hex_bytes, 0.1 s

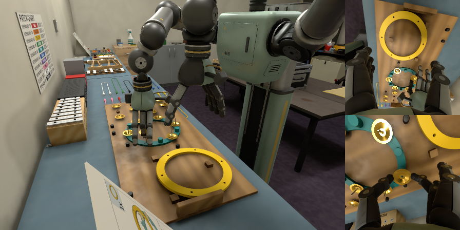R -95 348 606, 0 100 -3, 1 -3 -100, 38, tips 0 -29 145, 23 81 144, 0 26 147, -23 80 144. L 57 226 477, 0 100 0, -90 0 -43, 126, tips 0 76 145, 23 -74 147, 0 -74 147, -23 -74 147. Base. Camera 1239, 0 43 90, 100 0 0

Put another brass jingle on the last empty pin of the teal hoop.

8047F5812800800800D16800800800800800800800800800800800800800800800800800800000800800800800800800800800800800800800800800800
